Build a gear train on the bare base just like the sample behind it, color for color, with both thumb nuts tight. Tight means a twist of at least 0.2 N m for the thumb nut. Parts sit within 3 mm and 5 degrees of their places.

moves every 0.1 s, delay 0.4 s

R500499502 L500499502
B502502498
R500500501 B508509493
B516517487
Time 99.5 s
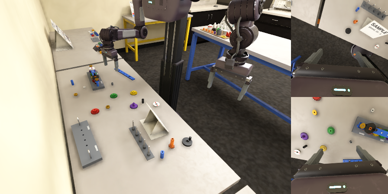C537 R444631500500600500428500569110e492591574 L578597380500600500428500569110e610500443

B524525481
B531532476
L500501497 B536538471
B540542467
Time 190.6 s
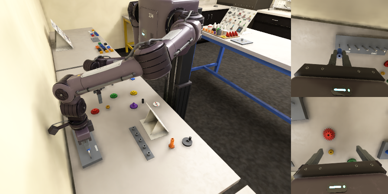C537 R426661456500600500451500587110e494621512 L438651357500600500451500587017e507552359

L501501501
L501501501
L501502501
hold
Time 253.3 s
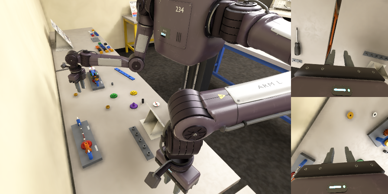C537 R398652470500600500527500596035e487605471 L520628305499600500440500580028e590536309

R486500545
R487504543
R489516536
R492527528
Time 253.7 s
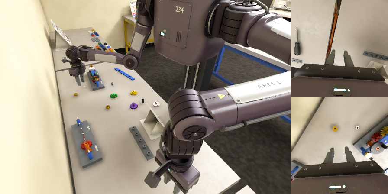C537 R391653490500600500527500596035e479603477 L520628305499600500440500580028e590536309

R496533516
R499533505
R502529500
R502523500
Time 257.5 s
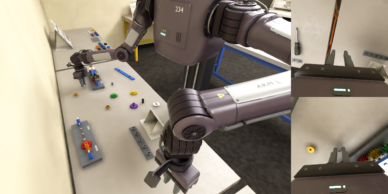C537 R385670510499600501527500596015e471598486 L520628305500600500440500580028e590536309

R514482465500502500500
R516493459500502500500
R518498457
R518498457500502499500
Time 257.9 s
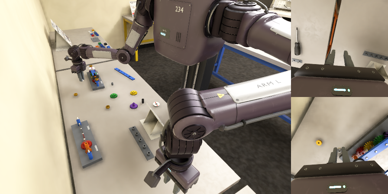C537 R387656504499600500528500596015e475601481 L520628305500600500440500580028e590536309

R517498458
R517497459499502500500
R517497458499502500500
R516498458500502500500
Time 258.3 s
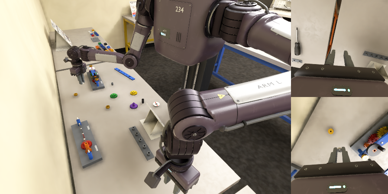C537 R394654485500600501531499595015e484605475 L520628305500600500440500580028e590536309

R517498459500502500500
R517498460499502500500
R517498459499502500500e508501492
R516498459500502500500e505500493
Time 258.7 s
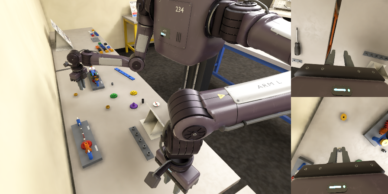C537 R401653466500600501534499594015e491607471 L520628305500600500440500580028e590536309

R516498460500502500500
R516499460499502500500
R516498459499502500500
R517498459500502500500
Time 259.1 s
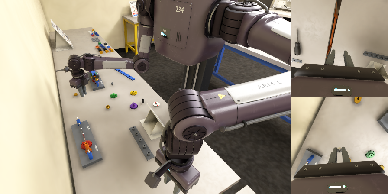C537 R408652447499600501537499593015e496607469 L520628305500600500440500580028e590536309

R517498459500502500500
R516498459499502500500
R515497459499502500500
R514498459
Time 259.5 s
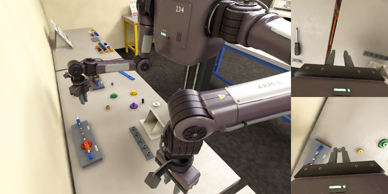C537 R414652430499600501540500592015e497607468 L520628305500600500440500580028e590536309

R511501458499501499500
R508504458
R504504462
R502503467500500501500
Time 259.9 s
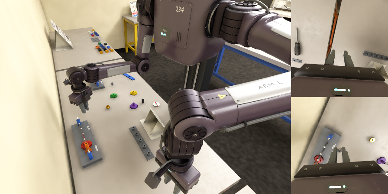C537 R421651411499600501542500591015e495607465 L520628305500600500440500580028e590536309

R502502473
R502502479
R502502485
R501501490
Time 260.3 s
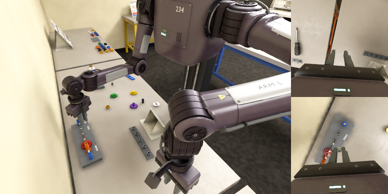C537 R424653393500600501543499590015e490604457 L520629305500600500440500580028e590536309

R500500495
hold
hold
hold
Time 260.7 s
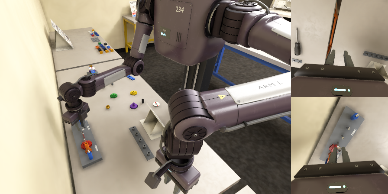C537 R424654383499600501543499590015e486602450 L520628305499600500440500580028e590536309

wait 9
R500500503
hold
hold
hold
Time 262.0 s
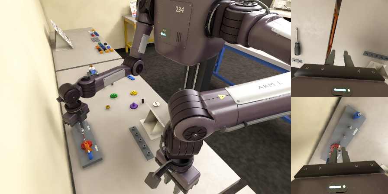C537 R424654383499600501543500590015e486601450 L520628305499600500440500580028e590536309

R500500501
R500502501
R499503501
R499504502
R500504502
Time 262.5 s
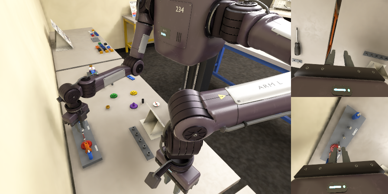C537 R424654383499600501543500590015e486602450 L520628305499600500440500580028e590536309

R500504501
R500504501
R500504502
R500503502
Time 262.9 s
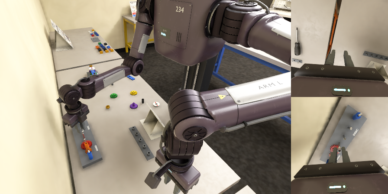C537 R424656383499600501543500590015e486602450 L520628305499600500440500580028e590536309

R500502501
R500501501
R500501501
R501502502
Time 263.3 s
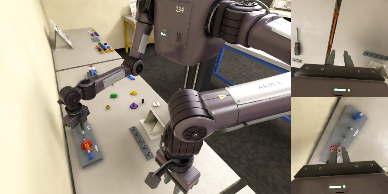C537 R424658383499600501543500590015e486601450 L520628305499600500440500580028e590536309

hold
R500501502
R500502501
R500502501
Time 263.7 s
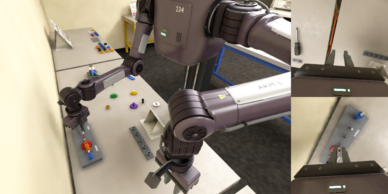C537 R423659383499600501543500590015e485601450 L520628305499600500440500580028e590536309

hold
R500501502
R500503502
R501505502
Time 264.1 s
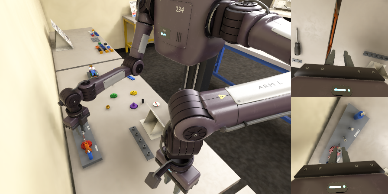C537 R424660383499600501543500590015e485601450 L520628305499600500440500580028e590536309

R501505501
R501505501
R500504501
R500504501
